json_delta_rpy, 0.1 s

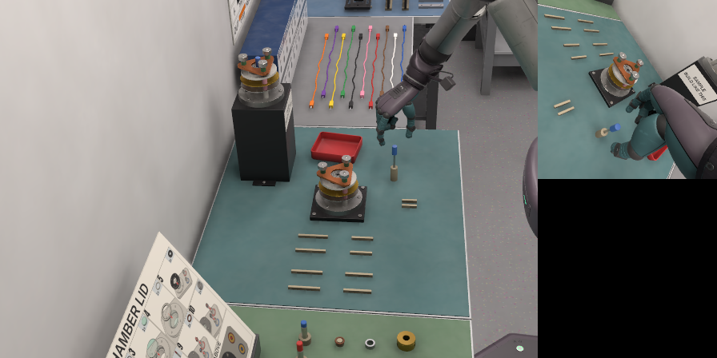R 450 -173 130, 0 1 -100, 83 56 1, 39, tips 15 8 125, 15 80 126, 6 43 74, -10 40 66, -21 39 60. Base. Camera 308 1378 1180, 23 -77 -60, -97 -23 -8

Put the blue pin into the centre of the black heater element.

{"arm": {"position": {"x": 0.1, "y": 0.3, "z": -4.7}, "grip": 0.26, "thumb": {"thumb_x": -0.1, "thumb_y": 2.0, "thumb_z": 0.0}, "index": {"index_x": -0.1, "index_y": -2.5, "index_z": 0.0}}}
